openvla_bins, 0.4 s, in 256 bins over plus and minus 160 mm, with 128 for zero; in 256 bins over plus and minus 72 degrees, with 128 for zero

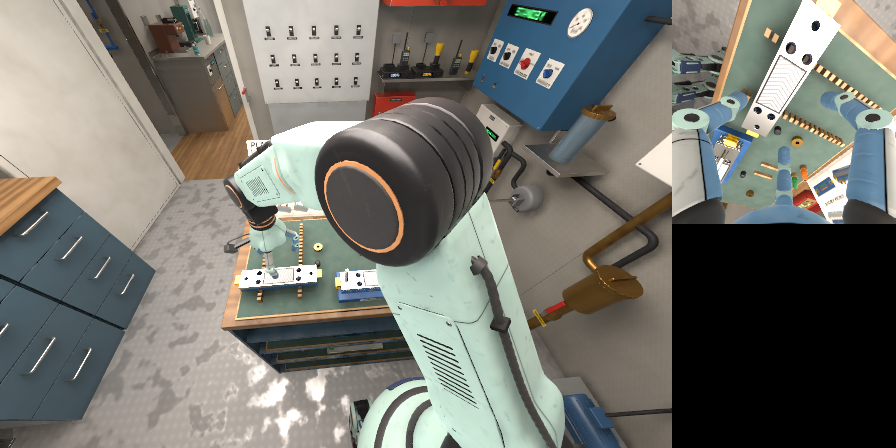R -168 93 631, 1 66 75, -10 -75 66, 92, tips 0 -54 147, 47 27 147, -47 28 147. Base. Head -5 49. Camera 680, 0 -66 -75

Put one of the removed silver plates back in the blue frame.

122 135 136 128 128 128 166 128 128 128 128 128 128 128 128 128 128 128 128 128 128
